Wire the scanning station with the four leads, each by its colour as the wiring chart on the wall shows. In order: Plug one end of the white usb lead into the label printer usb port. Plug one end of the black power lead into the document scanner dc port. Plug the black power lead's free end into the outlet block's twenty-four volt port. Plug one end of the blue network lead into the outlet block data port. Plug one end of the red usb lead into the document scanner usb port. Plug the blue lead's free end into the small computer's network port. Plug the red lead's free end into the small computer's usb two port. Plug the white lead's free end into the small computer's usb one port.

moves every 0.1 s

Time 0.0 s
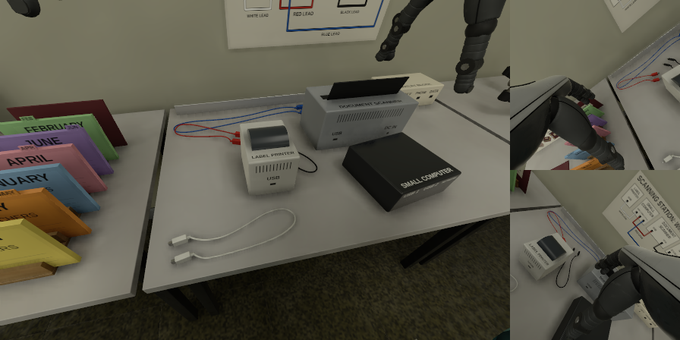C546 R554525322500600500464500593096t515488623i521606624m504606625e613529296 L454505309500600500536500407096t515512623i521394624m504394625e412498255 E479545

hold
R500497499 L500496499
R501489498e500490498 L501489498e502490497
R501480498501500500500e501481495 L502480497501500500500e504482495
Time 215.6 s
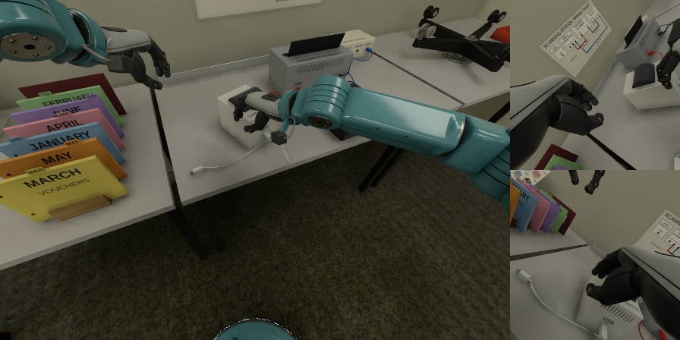C552 R496587350467593517443466574027t518550620i521589625m504595628e595555294 L450557347504597525484526405022t518449620i521412626m504412625e384528274 E500552

B486551493
B487547493
B488543494
B488539495
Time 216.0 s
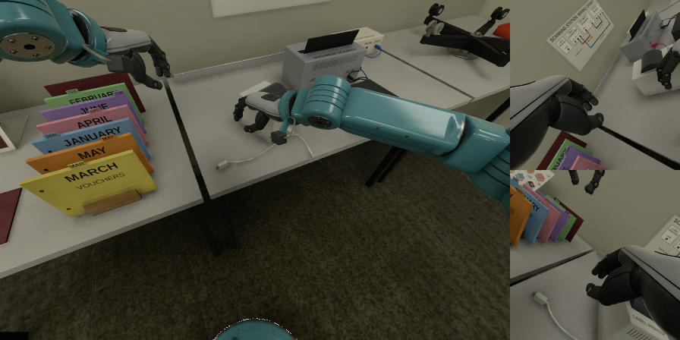C552 R496588350467593517443466574027t518550620i521589625m504595628e594555294 L450557347504597525484526405022t518449620i521412626m504412625e384528274 E500552

B489536495
B491532495
B493527496
B494523497
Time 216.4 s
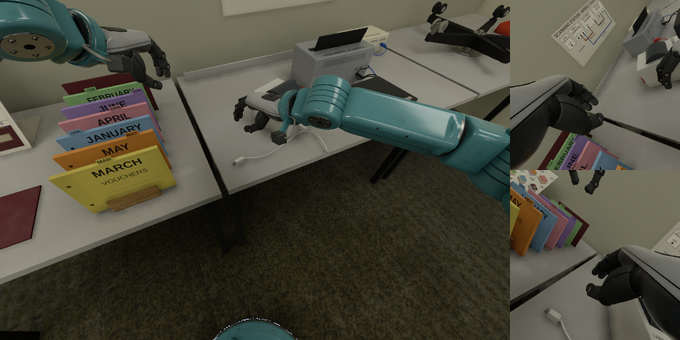C552 R496588350467593517443466574027t518550620i521589625m504595628e593555293 L450557347504597525484526405022t518449620i521412626m504412625e383528273 E500552

B494519498
B496514498
B497509499
hold
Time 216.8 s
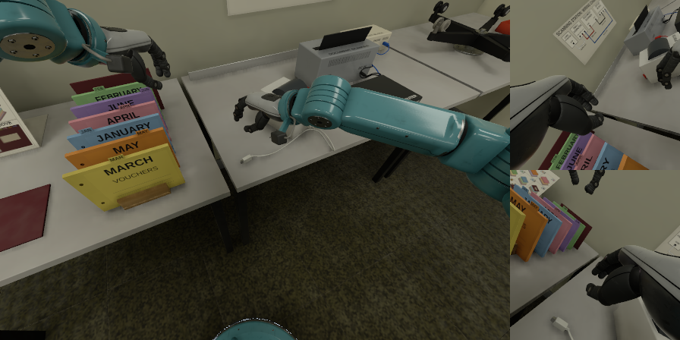C552 R496588350467593517443466574027t518550620i521589625m504595628e592555293 L450557347504597525484526405022t518449620i521412626m504412625e382528273 E500552

hold
hold
hold
hold
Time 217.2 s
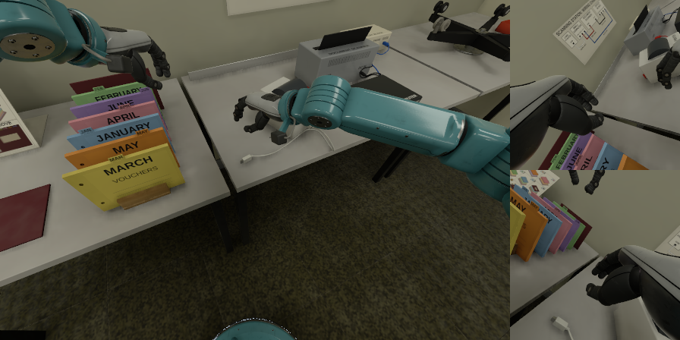C552 R496588350467593517443466574027t518550620i521589625m504595628e592555293 L450557347504597525484526405022t518449620i521412626m504412625e382528273 E500552

R503508501500501500500
R506518502
R504525502499501500500
R501528501
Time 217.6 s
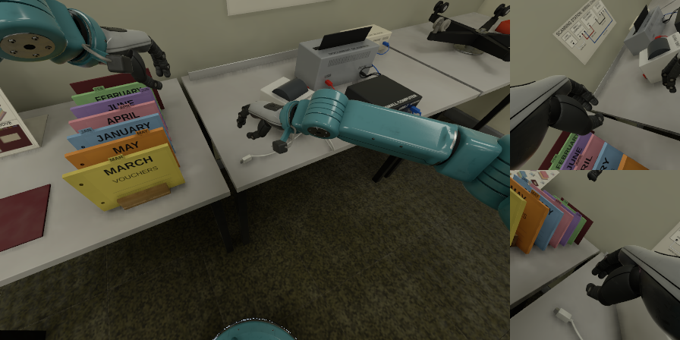C552 R497595350467593517444466575027t518550620i521589625m504595628e593558292 L450557347504597525484526405022t518449620i521412626m504412625e381528273 E500552

R500528500
R500527500
R500523500
R500519500
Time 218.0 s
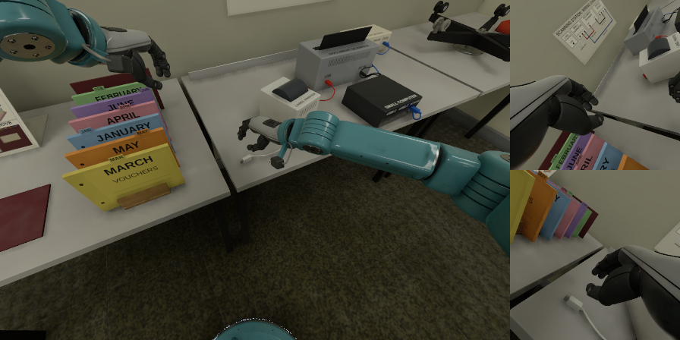C552 R497605350467593517444466575027t518550620i521589625m504595628e591565290 L450557347504597525484526405022t518449620i521412626m504412625e381528273 E500552

R501511500
hold
hold
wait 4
R501500501
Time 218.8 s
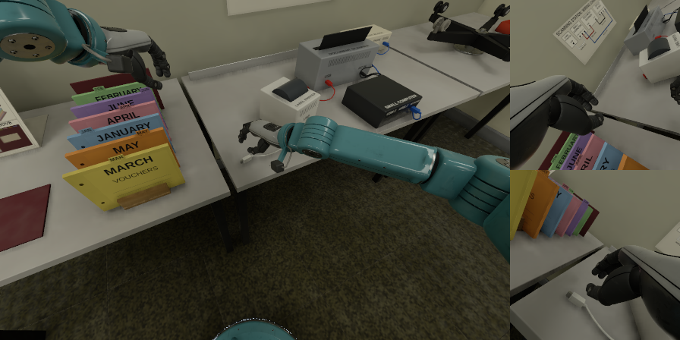C552 R497608350467593517444466575027t518550620i521589625m504595628e591566289 L450557347504597525484526405022t518449620i521412626m504412625e382528273 E500552

hold
hold
hold
R500511500
R500522500
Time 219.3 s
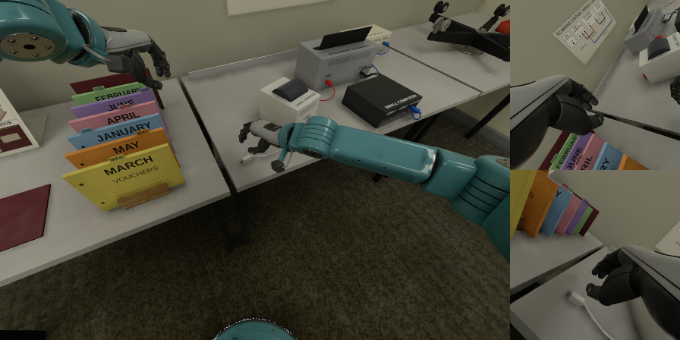C552 R498609351467593517444466575027t518550620i521589625m504595628e591567289 L450557347504597525484526405022t518449620i521412626m504412625e382528273 E500552

R500527500e496512496
R500524500e496511496
R500519500e497510496
R500514500e497508497
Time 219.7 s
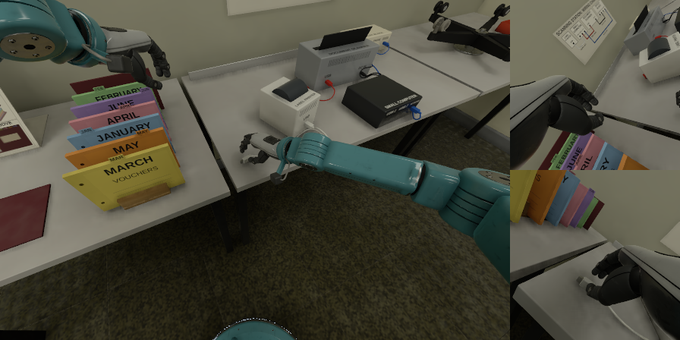C552 R498619351467593517444466575027t518550620i521589625m504595628e589572288 L450557347504597525484526405022t518449620i521412626m504412625e382528273 E500552

R500507500e499504498
Re500501499
hold
hold
Rt501508496i500486500m500489499
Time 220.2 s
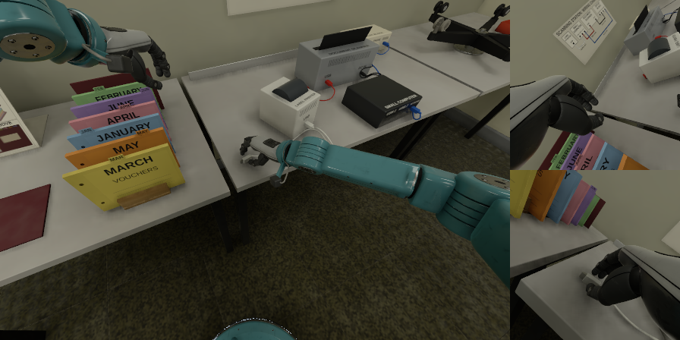C552 R498621351467593517444466575027t518550620i521588625m504595628e589573287 L450557347504597525484526405022t518449620i521412626m504412625e382528273 E500552

Ri502492502m500484499
Rt501507496i502484499m499484499
Rt501503498i501484498m500484497
Rt501503497i501484497m500484496
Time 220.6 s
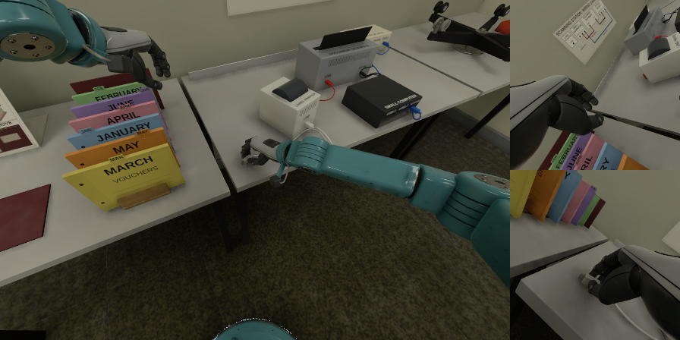C552 R498621351467593517444466575006t518554618i523575626m503577626e589573287 L450557347504597525484526405022t518449620i521412626m504412625e382528273 E500552

Rt502506496i501484497m501485496
R500501500t502509494i501484496m501485495
Rt501515492m501485495
Rt500519489
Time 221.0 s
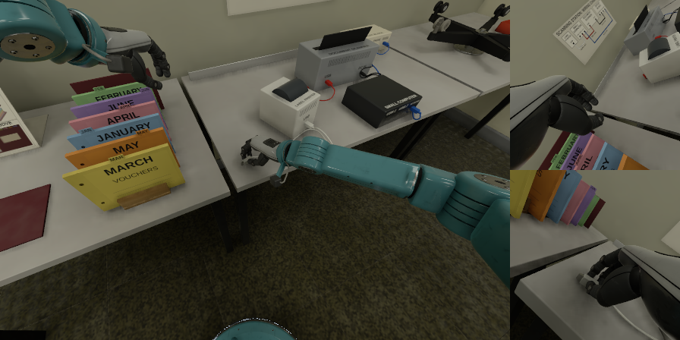C552 R498621351467593517444466575004t521552618i527572625m504571625e589573287 L450557347504597525484526405022t518449620i521412626m504412625e381528273 E500552

Rt498521488i497486497
hold
hold
R503494502t498505497
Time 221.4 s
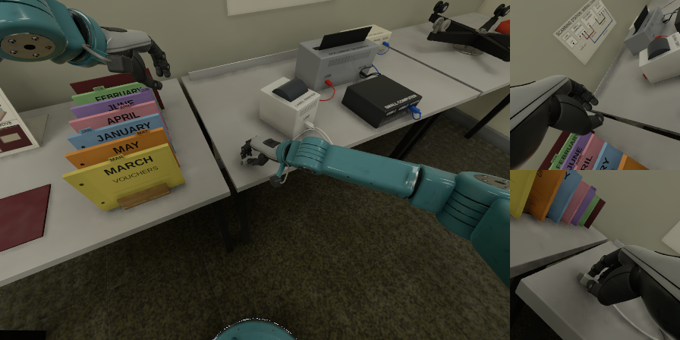C552 R498621351467593517444466575003t520554618i526573626m503571625e589573287 L450557347504597525484526405022t518449620i521412626m504412625e382528273 E500552

R507488504500501500500t497508495
R510487505500506500500t496512493
R510491505500512500500t496519489
R508496503500517500500t495520489e498515492
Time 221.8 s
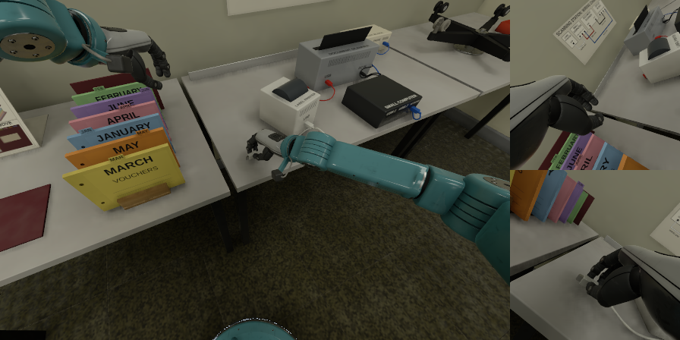C552 R502617353469593521453466582004t519552619i525571626m503570625e591573286 L450557347504597525484526405022t518449620i521412626m504412625e381528273 E500552

R505498502501519500500t495520488
R504498502501519500500
R504498502500519500500
R503499501500519500500
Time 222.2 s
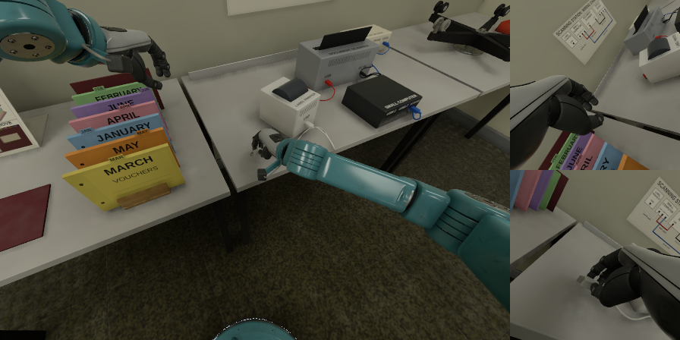C552 R504616354476593529478466591002t511555617i526570625m504573626e587580283 L450557347504597525484526405022t518449620i521412626m504412625e381528273 E500552

R502500501500519500500
R502500501500519500500
R503500501500519500500e481507501
R503500501500519500500
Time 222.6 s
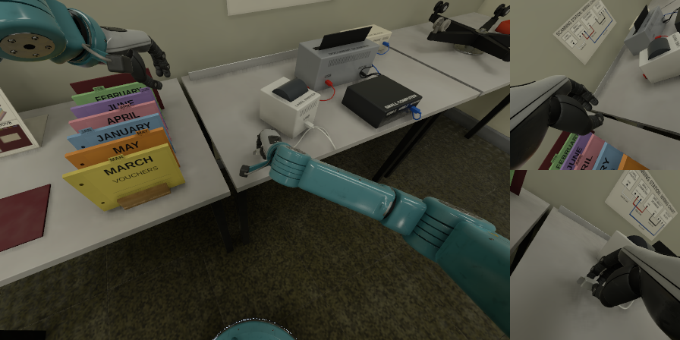C552 R505616354483593533501466594001t510555617i526569625m504573626e579585282 L450557347504597525484526405022t518449620i521412626m504412625e382528273 E500552

R502500502501519499500
R502500501500519499500
R502500501500519499500
R502501501500519500500
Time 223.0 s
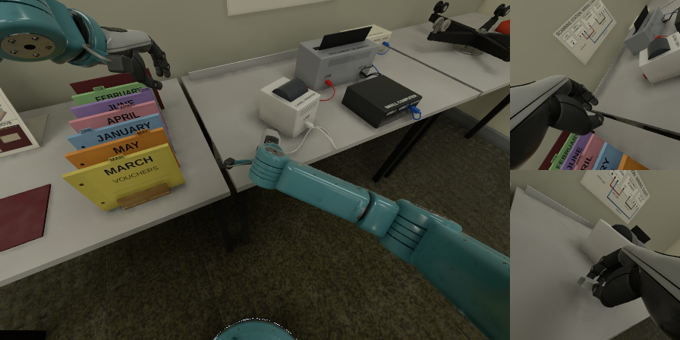C552 R507616355495593537530466589001t509555617i525569625m504573626e569587283 L450557347504597525484526405022t518449620i521412626m504412625e382528273 E500552

R502501502500519500500
R502500502500518500500e475498504
R502500502500518499500
R502500502500519499500
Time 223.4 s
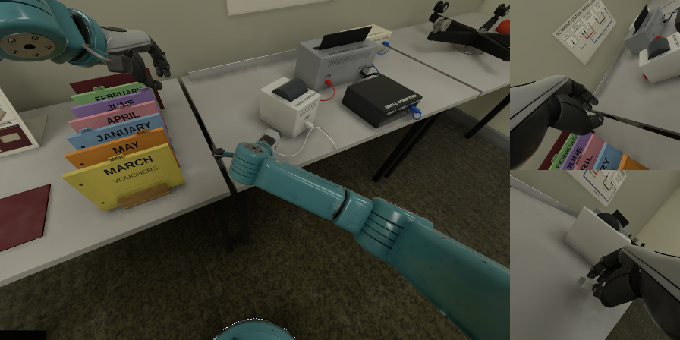C552 R508616356504593537550466579001t509555617i525569625m504573626e559587284 L450557347504597525484526405022t518449620i521412626m504412625e381528273 E500552

R502500502500519500500
R503501502500519500500e476488507
R503501502500519500500e478481511
R503500502500519500500e477478511
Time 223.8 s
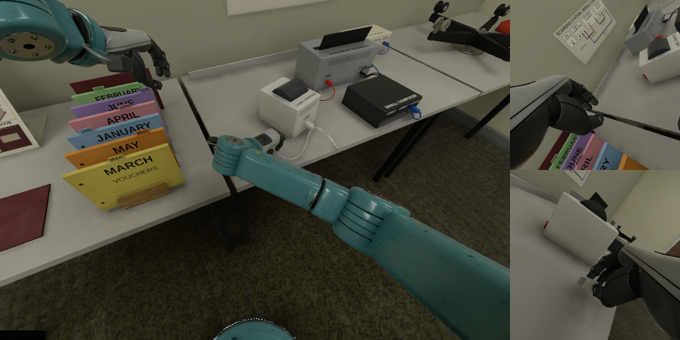C552 R510616357515593534573466560001t509555617i525569625m504573626e548583286 L450557347504597525484526405022t518449620i521412626m504412625e381528273 E500552

R503501502500519500500e475478509
R504502503500518500500e473478508
R504502504500518500500e471477505
R506503504499516500500e472478502
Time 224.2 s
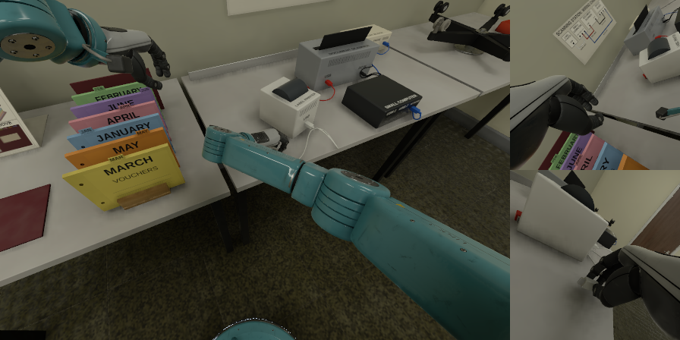C552 R512617358524593529586466538001t509555617i525568625m504573626e537573289 L450557347504597525484526405022t518449620i521412626m504412625e381528273 E500552

R508505504499513500500e476482499
R508508504500507500500e485490498
R506509503e494497499
R503506502e499500500
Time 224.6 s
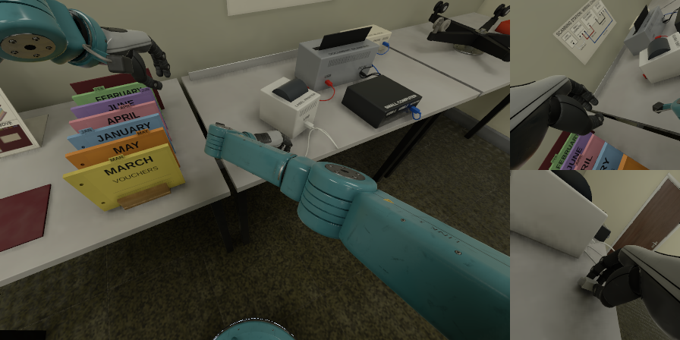C552 R515621359526593526589466530001t509555617i525568625m504573626e530568289 L450557347504597525484526405022t518449620i521412626m504412625e382528273 E500552

hold
hold
hold
B500503497
B502514487
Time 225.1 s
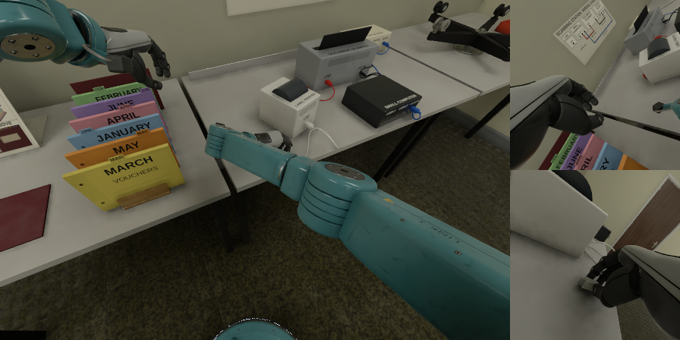C552 R515620359526593527589466530001t508555617i525568625m504573626e530568289 L450557347504597525484526405022t518449620i521412626m504412625e381528273 E500552

B504529474
R499502500 B505543462
B506552454
B507556450
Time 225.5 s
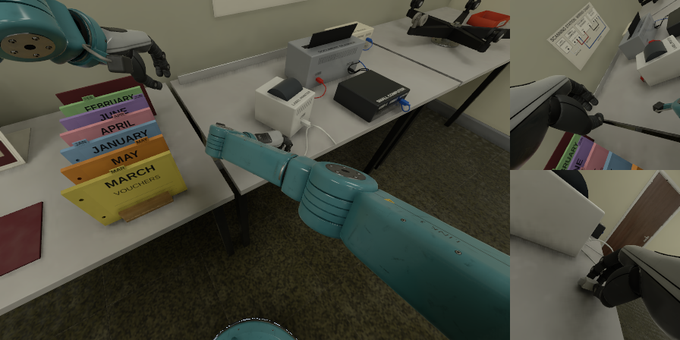C552 R515620360526593527589466530000t508555616i525568625m504573626e530569289 L450557347504597525484526405022t518449620i521412626m504412625e381528273 E500552

B508555451
B507549456
B505539465
B503525477
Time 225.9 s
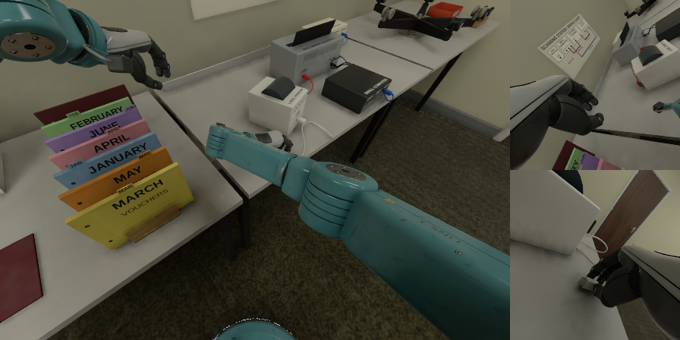C552 R516620359527593527589466530000t508556616i525568625m504574626e530568288 L450557347504597525484526405022t518449620i521412626m504412625e381528275 E500552

B501510490
hold
hold
hold
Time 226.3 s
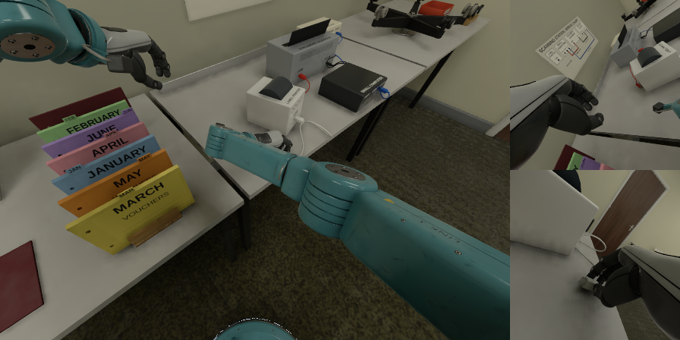C552 R515620359526593527589466530000t508556616i525568625m504574626e530568289 L450557347504597525484526405022t518449620i521412626m504412625e381528273 E500552

hold
hold
hold
R500500500500500500500t516491505i501512500m500512500
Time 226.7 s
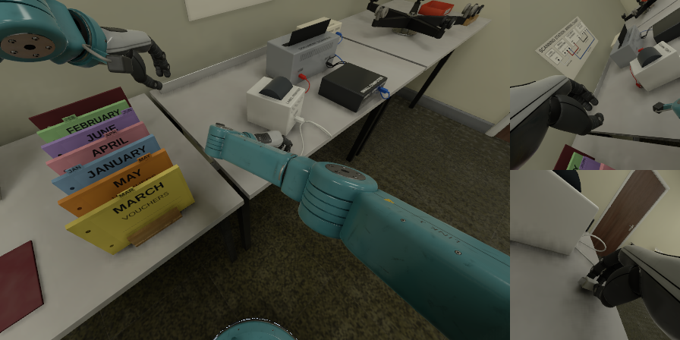C552 R515620359526593527589466530000t508556616i525568625m504574626e530568289 L450557347504597525484526405022t518449620i521412626m504412625e382528273 E500552

Rt517488507i501514501m500513501
Rt517488507i500516501m501513501
Rt512492504i500516500m500512500
Rt498502499i498510499m500504499
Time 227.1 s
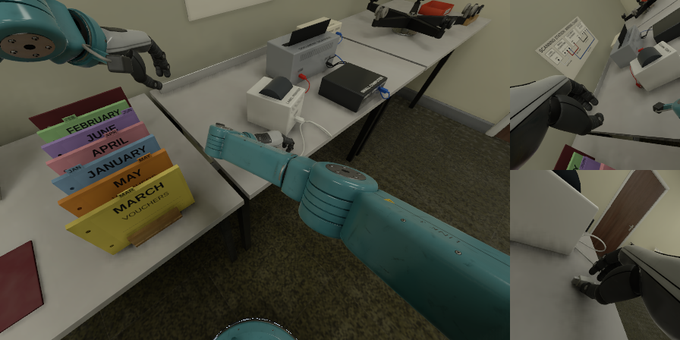C552 R515620359526593527589466530029t527545623i526588626m505589627e530569289 L450557347504597525484526405022t518449620i521412626m504412625e382528273 E500552

Rt490508496i498504499m499501499
Rt488511493i499498499m500498499
Rt493505497i498498500
Ri498499500
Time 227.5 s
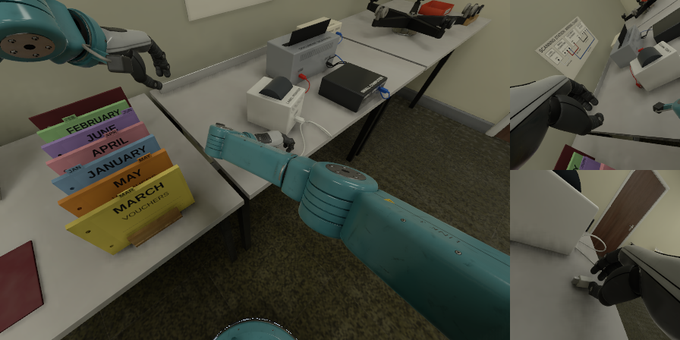C552 R515620359526593527589466530019t516554618i524588625m504588626e530568289 L450557347504597525484526405022t518449620i521412626m504412625e381528273 E500552

Rt499498502
Rt500498501i498500500
hold
R500498500
R502490500 L497501496498502500500
R505480499e521494512 L493501493497505501500
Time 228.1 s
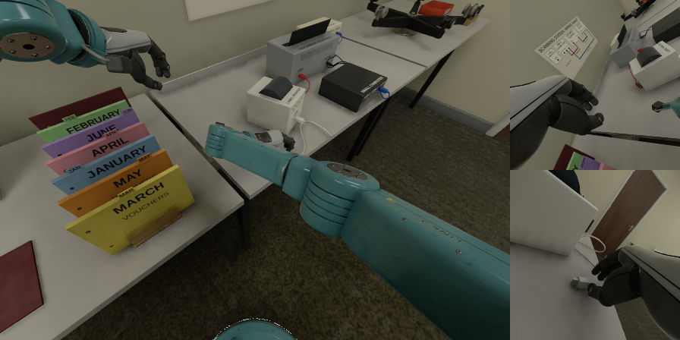C552 R515619359526593527589466530022t516551619i521589625m505588626e532568289 L449557346505597524483525405022t518449620i521412626m504412625e381528273 E500552

R510470497500496500500e538489519 L491500491495508501500
R513464496499492500500e548480522 L491501490494509501500
R516465494498487500500e551471521 L491501491494509502500
R517469493497484500500e551472515 L492502491494509502500
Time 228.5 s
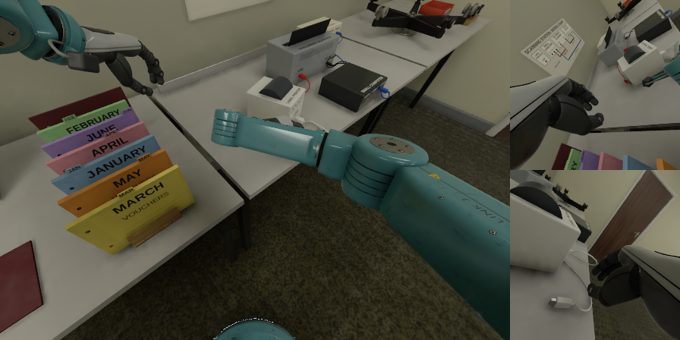C552 R520605358523593529585466540022t516551619i521589625m505588626e550561298 L446558342505599516470517406022t518449620i521412626m504412625e378528268 E500552

R517472493496483500500e548478509 L492501492494509502500
R515474494496482499500 L493501493494509502500
R514476496497481499500 L493501494494509503500
R514478496497482499500 L493501493494509503500
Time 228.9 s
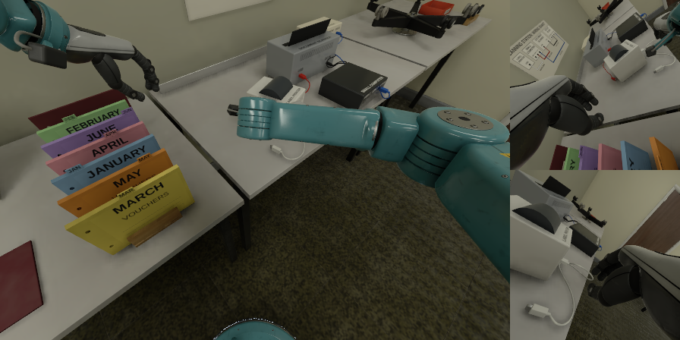C552 R526594355516594530571468563022t516551619i521589625m505588626e569552300 L443558338503600507458508410022t518449620i521412626m504412625e377528266 E500552

R514478495497482499500 L494501492494510503500
R513479495497482499500 L494501493494509503500
R513479496498482499500e535481492 L494501493494509503500
R513480496498482499500e535482489 L494501494495509504500
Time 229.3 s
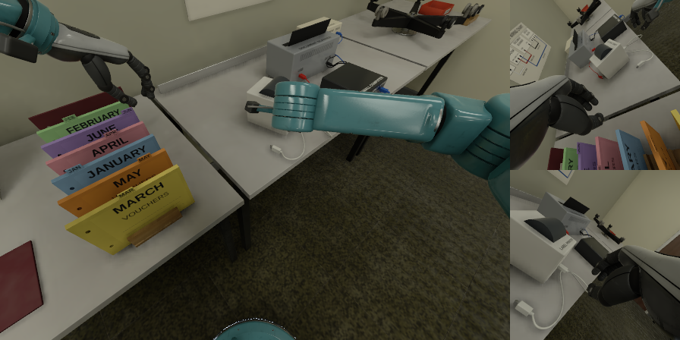C552 R531586353510595530554469579022t516551619i521589625m505588626e585546298 L440558335500600499447499415022t518449620i521412626m504412625e377528266 E500552

R513480496497482499500 L494501493495509504500
R513479496497482499500 L494501493495509504500
R513479496498482499500 L494502493495509504500
R513478496498482499500 L494502493495509505500
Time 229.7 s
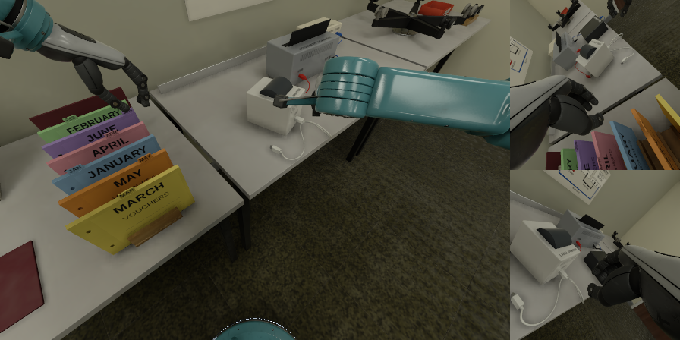C552 R537576352503596529527471592022t516551619i521589625m505588626e599540292 L437559332493599492435489425022t518449620i521412626m504412625e377528267 E500552

R514478496498482498500 L494501492495510505500
R515477495499481498500 L493501492495510504500
R516475494499482498500 L492502492496509505500
R517473494499483498500e525486477 L492502491496508505500
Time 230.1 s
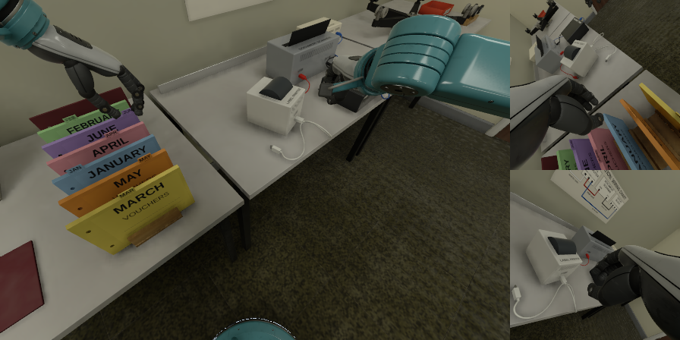C552 R543566349499596527500473596022t516551619i521589625m505588626e611536283 L434560328485598487426480436022t518449620i521412626m504412625e378528268 E500552

R517473494499485499500e521485478 L492502489496508505500
R515476495499488499500 L491502489496507504500
R509485497500493500500 L494501493498505503500
hold
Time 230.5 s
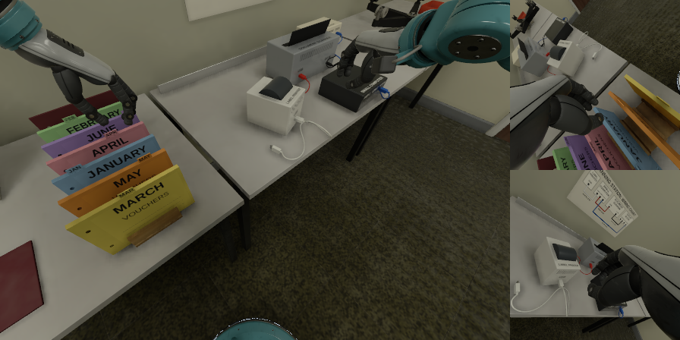C552 R549557347495596526483474595022t516551619i521589625m505588626e618531276 L430560324478596484421473445022t518449620i521412626m504412625e377527267 E500552

hold
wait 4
L501500500
hold
hold
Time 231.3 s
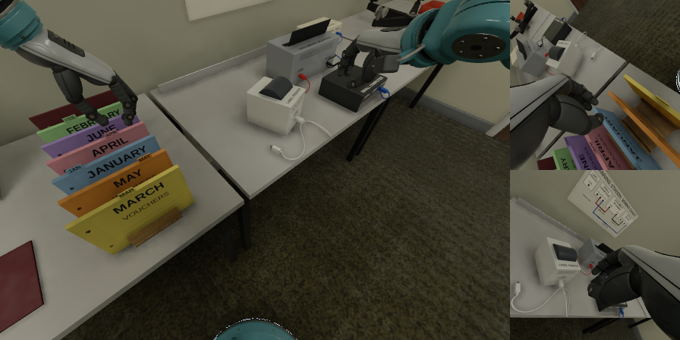C552 R549557347495596526483474595022t516551619i521589625m505588626e618531275 L430560324477596484421472445022t518449620i521412626m504412625e378527268 E500552

hold
B501498500
B505495501
B511491502
B517487502
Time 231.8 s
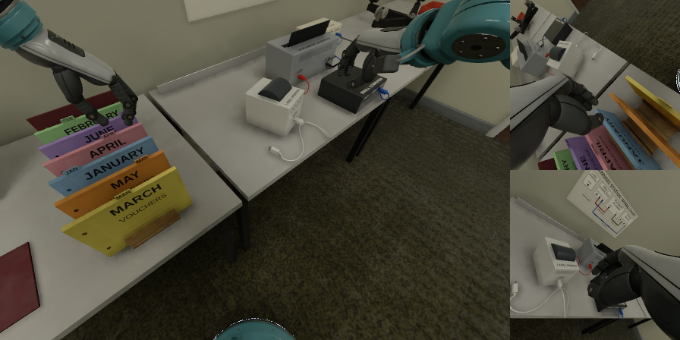C552 R549557347495596526483473595022t516551619i521589625m505588626e619531277 L430560324477596485421472445022t518449620i521412626m504412625e378527269 E500552

B523482502
B528477503
B533473504
B537470504
